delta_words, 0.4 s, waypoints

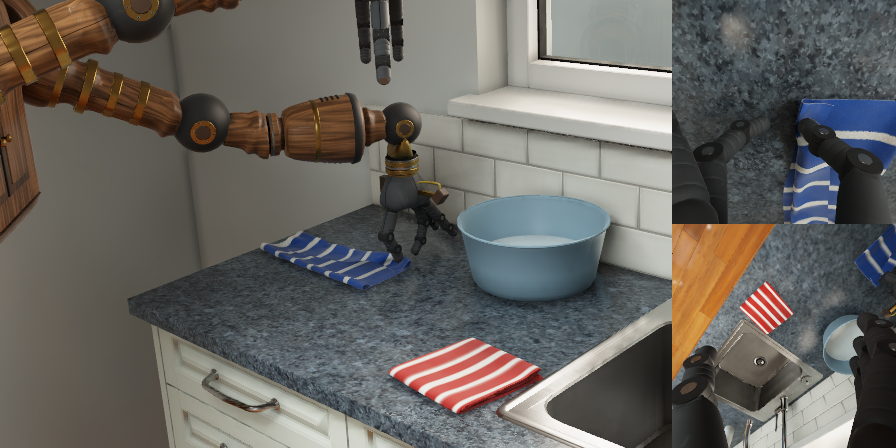R 42 272 1404, 0 100 0, 3 0 100, 126, tips 0 -75 145, 23 74 147, 0 74 147, -23 74 147. L 76 689 1765, 0 100 -1, -74 -1 -68, 26, tips 0 23 145, 23 -101 131, 0 -21 147, -23 -103 129. Camera 718, -3 34 94, 100 8 0

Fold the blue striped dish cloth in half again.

R right 0 L left 3 up 38 near 2 tipaway 0 open 1t500500500i500498498m500500501r500500501
